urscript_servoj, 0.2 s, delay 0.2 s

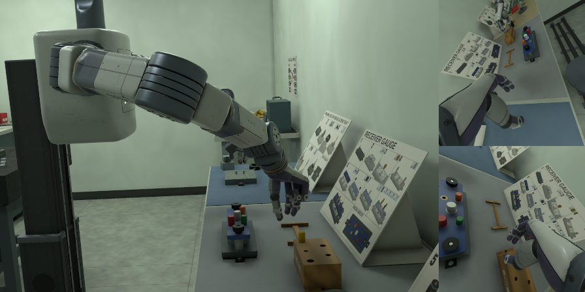R joints 81 49 -109 107 61 -31 22, 515 -131 124, 0 1 -100, 65 76 1, 30, tips 15 24 124, 24 69 125, 6 69 125, -10 40 66, -21 39 59. L joints 77 89 -101 107 119 -46 -66, 410 387 163, 0 0 -100, -43 90 0, 68, tips 15 -5 124, 23 -88 125, 6 -88 125, -10 -40 65, -22 -39 59. Torso joints 839. Base. Camera 394 -1227 475, -3 99 -16, 100 2 -5
servoj([1.4148, 0.8620, -1.9079, 1.8704, 1.0704, -0.5400, 0.3923]) # right
rq_move(176) # right
set_thumb([0.015, 0.024, 0.124]) # right
set_index([0.024, 0.069, 0.125]) # right
set_middle([0.006, 0.069, 0.125]) # right
set_ring([-0.010, 0.040, 0.066]) # right
set_little([-0.021, 0.039, 0.059]) # right
servoj([1.3524, 1.5584, -1.7576, 1.8652, 2.0790, -0.8060, -1.1590]) # left
rq_move(74) # left
set_thumb([0.015, -0.005, 0.124]) # left
set_index([0.023, -0.088, 0.125]) # left
set_middle([0.006, -0.088, 0.125]) # left
set_ring([-0.010, -0.040, 0.065]) # left
set_little([-0.022, -0.039, 0.059]) # left
set_torso([0.839])
set_base([0.000, 0.000, 0.0000])

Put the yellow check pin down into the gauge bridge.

servoj([1.4309, 0.8525, -1.9517, 1.7227, 1.2966, -0.4590, 0.1302]) # right
rq_move(175) # right
set_middle([0.007, 0.069, 0.125]) # right
servoj([1.3523, 1.5596, -1.7578, 1.8653, 2.0801, -0.8060, -1.1607]) # left
rq_move(75) # left
set_middle([0.007, -0.089, 0.125]) # left
set_little([-0.021, -0.039, 0.059]) # left
